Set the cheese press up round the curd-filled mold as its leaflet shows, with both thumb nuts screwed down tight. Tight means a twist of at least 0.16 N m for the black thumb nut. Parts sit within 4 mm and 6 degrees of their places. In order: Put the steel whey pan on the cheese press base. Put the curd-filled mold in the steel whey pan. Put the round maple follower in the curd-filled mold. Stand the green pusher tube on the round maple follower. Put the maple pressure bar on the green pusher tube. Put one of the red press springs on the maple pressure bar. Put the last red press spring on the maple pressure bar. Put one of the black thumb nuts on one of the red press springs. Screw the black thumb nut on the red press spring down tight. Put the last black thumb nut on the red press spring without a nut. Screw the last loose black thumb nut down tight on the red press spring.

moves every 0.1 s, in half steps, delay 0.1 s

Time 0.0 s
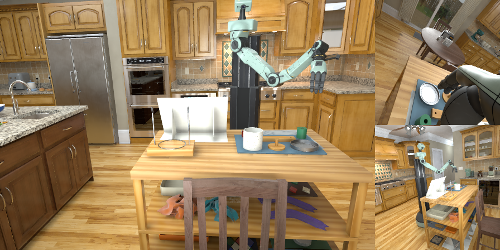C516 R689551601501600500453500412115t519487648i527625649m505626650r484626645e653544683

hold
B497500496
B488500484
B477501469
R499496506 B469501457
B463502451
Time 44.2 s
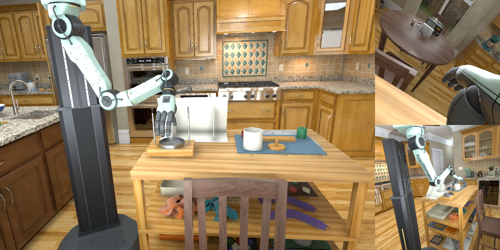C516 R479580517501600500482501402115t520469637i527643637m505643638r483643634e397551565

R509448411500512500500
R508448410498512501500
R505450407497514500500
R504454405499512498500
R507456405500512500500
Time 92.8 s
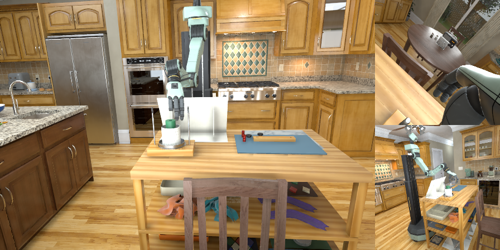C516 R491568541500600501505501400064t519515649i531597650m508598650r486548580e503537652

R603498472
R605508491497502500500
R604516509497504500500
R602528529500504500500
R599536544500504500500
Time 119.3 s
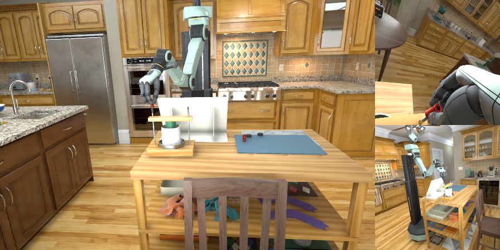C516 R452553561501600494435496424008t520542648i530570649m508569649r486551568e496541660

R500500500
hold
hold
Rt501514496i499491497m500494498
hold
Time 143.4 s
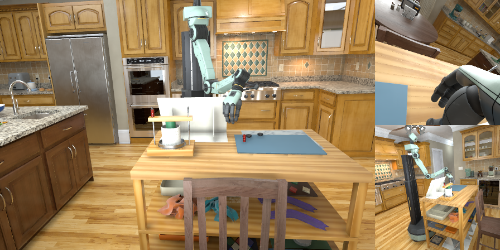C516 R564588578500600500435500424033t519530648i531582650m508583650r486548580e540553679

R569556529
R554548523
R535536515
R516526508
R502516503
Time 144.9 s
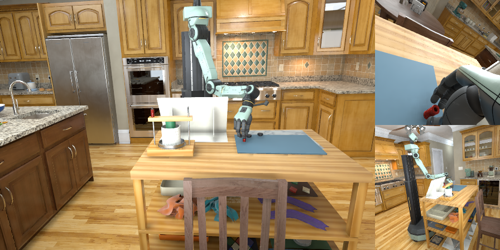C516 R579612585501600500436500424022t519536648i531577650m508577650r486548580e545553683

R500502500t501506499i499497500m500497499r500500499
R502502499t502517494i498492497m499492496r500500497
Rt503527489i497487495m499488494r500500496
Rt503526489i498486494m499488494
Rt503526489i498485494m500488495r500500497
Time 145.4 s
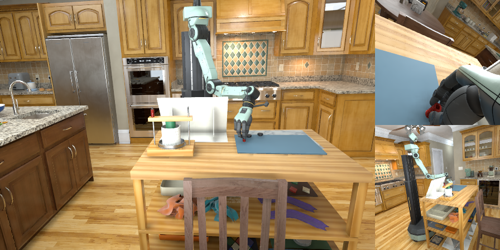C516 R579613585501600500436500424007t520545647i531572650m507569648r486548576e545553683

Rt503521492i498485495m500491496r500500497
R498498501t502518494i497486496m500493498r500500497
R498484501t502517494r500501497
R494466499t502516494i497487495m500494497r500501497
R482450494t502514495i497488496m500496498r500501497
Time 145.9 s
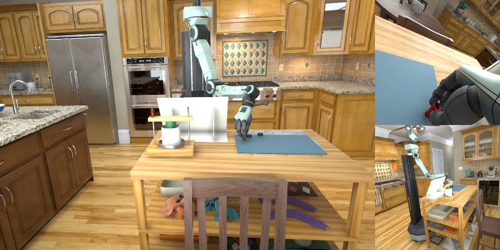C516 R579610585501600500436500423006t519545647i531572650m508568649r486549572e545553683

R466440486t501512496i498489496r500501497
R453430479t502513495r500501498
R443424474t502515495i497488496r500502498
R435422470t502517494m500495498
R432422469t502519493i497487495m500494497
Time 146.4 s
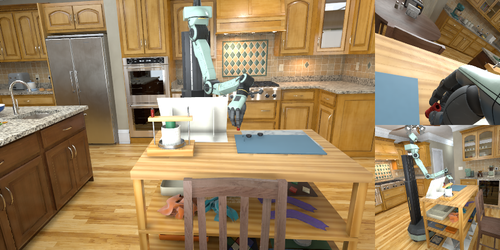C516 R568592580501600500436500423007t519544647i531572650m508568648r486551568e542553681

R432420469t502520493i497485495m500493497
R434420471t502519493
R436418471
R437416469
R438418470t502516495i497486495m500494498
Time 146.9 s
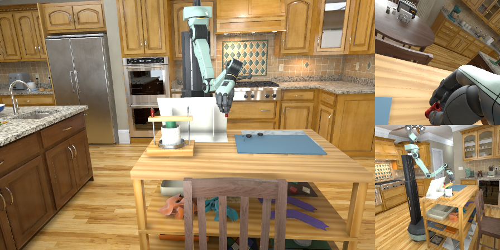C516 R549569572501600500436501423006t519545647i531572650m508568649r486551567e538550673

R436420474
R433422477t502515495i498487495m500495498
R429426475t502511497i498490497m500498499
R416436472
R405452471t501509497
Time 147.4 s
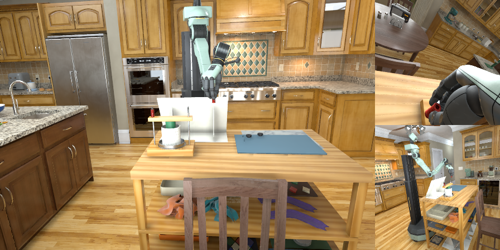C516 R531548564501600500436500423007t519544648i531572650m508568649r486551567e533543660

R398476474m500499499
R395496481m500498499
R408516487t502511496i498490496
R424526488t502513496i498489496m500497499
R454528493t502514496
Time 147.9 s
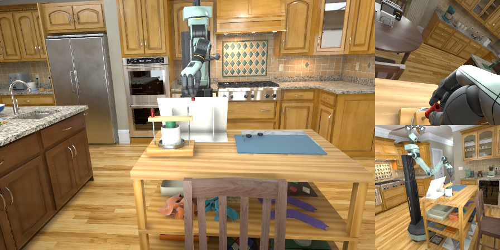C516 R504546558501600500436501423007t519544648i531572650m508568649r486551567e521540653

R479524499t503515495i497488496m500496499
R496520501t503513496i497489496m500497499
R503516500t502509498i498491497m500499500
Rt502508498
R500502500
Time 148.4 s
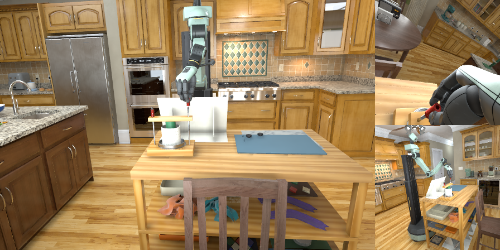C516 R500551557501600500436500423007t519544648i531572650m507568649r486551567e518542656

Rt502508498
Rt502507498i498492497m501500500
Rt502506498
Ri498493498m501501500
R500502503
R498504501t502507498
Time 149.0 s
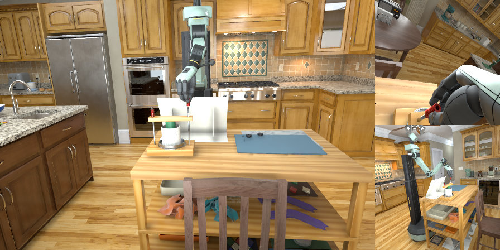C516 R500551557501600500436500424008t519543648i531572650m508568649r486551567e518542656

R500506500t502508498i498491497m500499500
R500508500
R500510500
R500510500
R501508502
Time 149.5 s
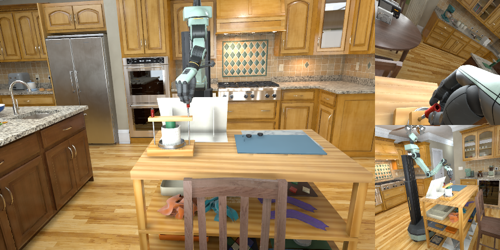C516 R499553557501600500436500424008t519543648i531572650m508568649r486551567e518542657

hold
R500502500
hold
Rt501507498m500501500
hold
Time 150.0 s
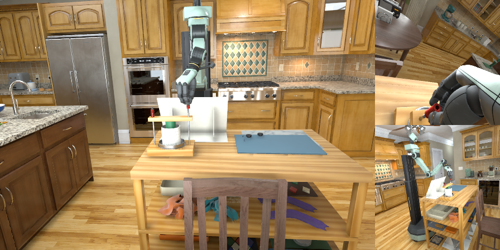C516 R499555557501600500436500424008t519543648i531572650m508568649r486551567e518543658

R500508500
R500520500
R500528500
R500528500
R500528503
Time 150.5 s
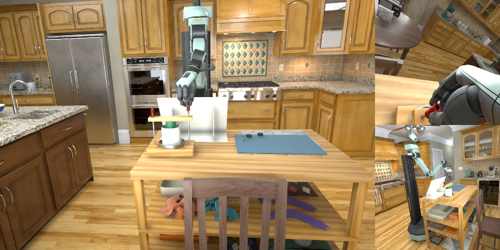C516 R499558557501600500436500424008t519543648i531572650m508569649r486551567e518544659

R500528503
R501522502497500500500
R503516500t502506498i499493498m500499500
R501510502500500500500t501502499i500497499m500499500
R498506501t500499500i500501500m500501500
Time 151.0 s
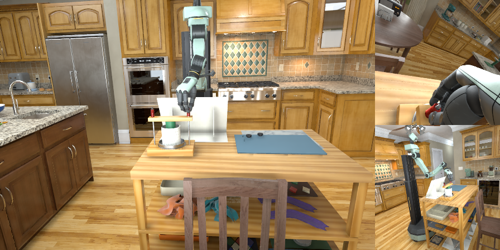C516 R500565557501600499436500424008t519543648i531572650m508569649r486551567e518546662

hold
Rt500499500i499501500m500502500
Rt500499500i499501500m500502500
Rt500497500i500502500m500504500
Rt500494500i500506499m500509500r500499503
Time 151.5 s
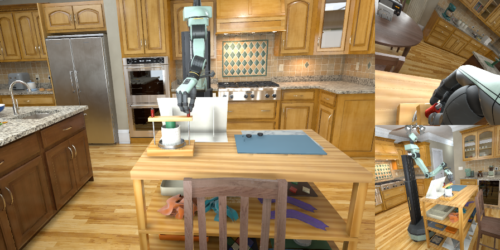C516 R499566557501600499436500424013t519541648i531575650m508571649r486551567e518546662

Rt501492500i500509499m500511500r500498507
Ri500505500m500507501r500497508
Rt501496500r500498508
R501484502i500499500m501500500
R500462503t500498501r500500503
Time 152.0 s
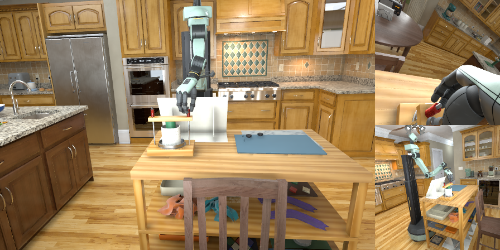C516 R499566558501600499436500424030t519533648i531582650m508581650r486548577e518546662

R508448504t500495501i500503500m500504500r500500502
R519446505t500492500i500507500m500507500
R544452514500498500500t500492500i500508500m500508500
R570462524500496500500
R587480533503496500500
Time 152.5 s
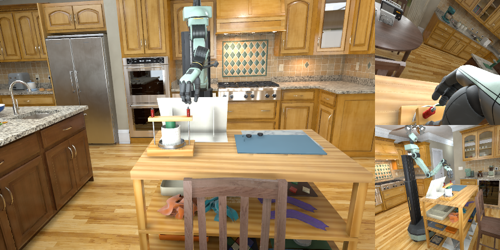C516 R506552560501600499436499423045t519524649i531588650m508588650r486548580e520544659

R595502539503496500500
R595522539502496499500
R594532538502496499500
R589538534502496499500
R586542531502496499500
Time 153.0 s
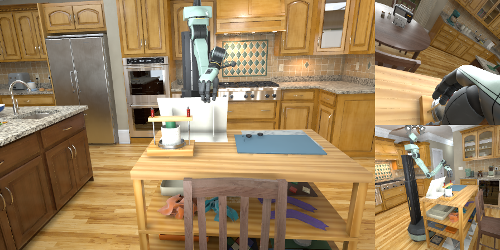C516 R532556571501600499439500421048t519523649i531590650m508590650r486548580e530548666

R585546530500496500500
R582550529
R580554531502496499500
R580556533
R579556535
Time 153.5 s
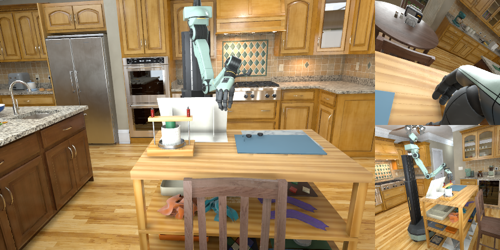C516 R555569580501600500442500419048t519523649i531590650m508590650r486548580e537552677

R579556535500498500500
R578554537500496500500
R578550540
R581548541502496499500
R582548539
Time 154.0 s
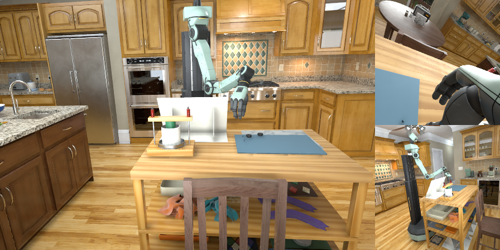C516 R577584590500600500443500418048t519523649i531590650m508590650r486548580e542555685

R579548539
R578548540500498497500
R575548540500496497500
R575548537
R569544532500498500500
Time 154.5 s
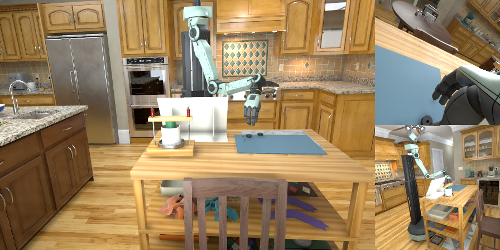C516 R598598602500600500445500416048t519523649i531590650m508590650r486548580e548554689

R558538528500496500500
R537532521
R517528512
R505520503500500497500
hold
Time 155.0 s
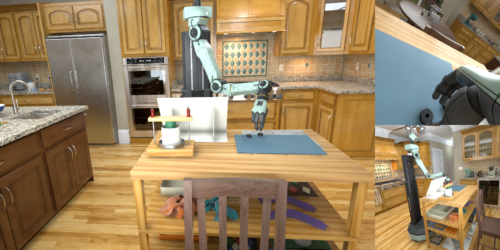C516 R609607608500600500447500415048t519523649i531590650m508590650r486548580e554553690

hold
hold
R500520500
R500538500t500504500i500499500m500499500
R497538500t500508500i500495500m500495500
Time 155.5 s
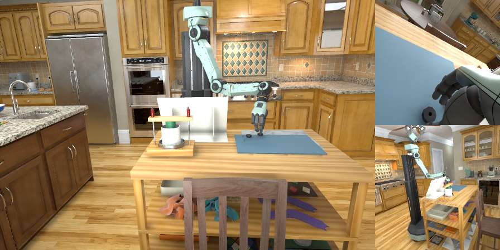C516 R609611608501600500447500415048t519523649i531590650m508590650r486548580e554553690

R496528501t500510500i500492500m500492500
R496516501t500505500i500490500m500490500
R500506500t500504500i500495500m500495500
R500502500t500504500i500495500m500495500
Rt501506498i499498499m500498499
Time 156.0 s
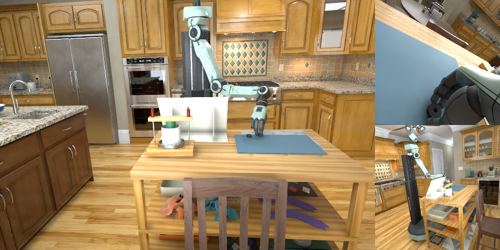C516 R609616608501600500447500415029t519532649i531580650m508580650r486548580e554553691

Rt502516495i499492498m499493497r500500497
Rt502521493i499490497m499492496r500500496
R500498500t501519494
R496486498500498500500t501518495i498489497m500491497r500500496
R488470492500494500500
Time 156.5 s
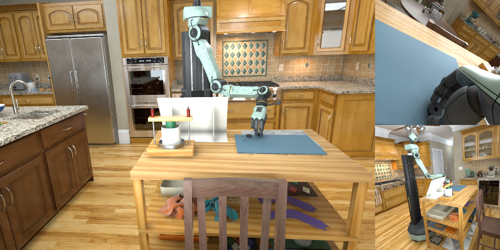C516 R609616608501600500447500415024t520536648i531579650m507578649r486548576e553553691

R471458482500484500500r500500497
R453452473500474500500t501517495m500492497r500501497
R443450466500468500500t501518495r500501497
R437446463500464500500t501520494i499489497m500491497r500501497
R435448463500464500500t502522494i499488497m500490497r500501497
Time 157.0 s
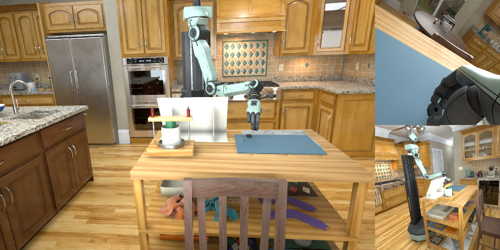C516 R598604601501600500467501406024t519535648i531579650m508578649r486549571e545556693

R433450461500464500500t502521494r500501498
R433452461500464500500t502520494r500502498
R435450457498466501500t502518494i498489497m500491496
R435450457498466501500t501516495i498491497m500492497
R436450459500464500500t501515496m500493498
